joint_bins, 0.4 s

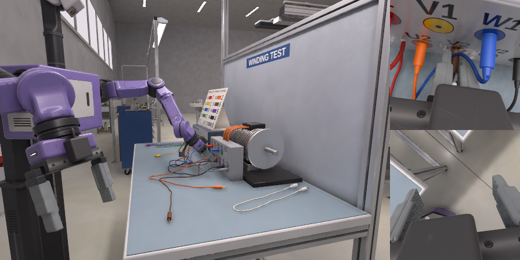R joints 152 99 29 114 -81 -93 65, 468 -476 167, 33 -10 -94, -30 -95 0, 94. L joints 100 33 46 92 -119 -64 128, 639 245 59, 64 27 -72, 38 -92 0, 11. Torso joints 769. Base. Camera 709 -796 351, -14 98 -14, 99 14 -1

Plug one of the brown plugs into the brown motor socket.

128 129 129 129 128 127 128 255 128 128 128 129 128 128 129 0 128 128 128 128
